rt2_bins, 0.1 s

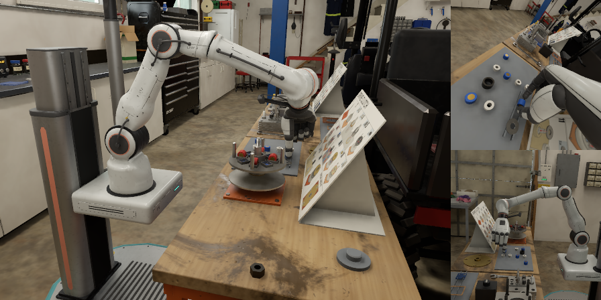R 594 172 31, 0 3 -100, 0 100 3, 12, tips 21 43 177, 22 91 178, 9 62 105, -14 57 94, -30 55 84. Base. Camera 647 -954 419, -23 91 -33, 97 25 1

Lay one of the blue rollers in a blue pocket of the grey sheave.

0 128 128 128 128 128 128 241 128 133 128 128 124 128 128 128 128 128 128 128 128 128 128 128 128 128
